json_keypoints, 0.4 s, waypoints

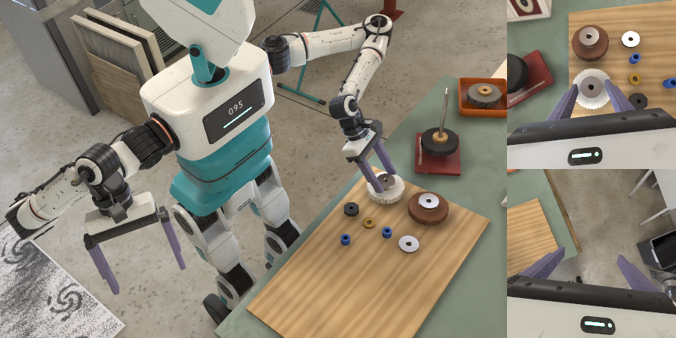R 367 -443 340, 31 -14 -94, -42 -91 0, 128. L 444 249 68, 49 9 -87, 17 -99 0, 67. Camera 982 -548 1166, -57 39 -72, 68 72 -15
{"right": {"points": [330.1, -425.5, 452.3, 398.4, -375.5, 339.6, 336.3, -509.8, 339.4]}, "left": {"points": [384.6, 238.2, 172.4, 451.2, 206.1, 68.4, 436.2, 291.6, 68.6]}}

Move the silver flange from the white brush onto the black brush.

{"right": {"points": [330.6, -425.7, 453.0, 398.2, -375.0, 340.2, 336.8, -509.6, 339.9]}, "left": {"points": [384.5, 238.7, 172.6, 450.3, 211.4, 68.7, 437.2, 286.7, 68.8]}}
